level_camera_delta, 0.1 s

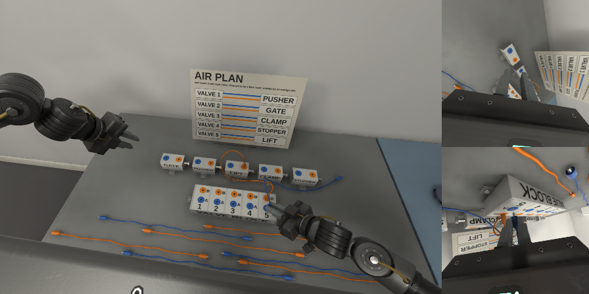R 172 676 240, -55 58 60, -74 0 -67, 11. L -283 503 390, 34 86 37, 68 -50 54, 22. Base. Camera 751, 0 81 59, 100 0 0

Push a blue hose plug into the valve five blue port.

R500503501500500500489 L500500500 B500500500
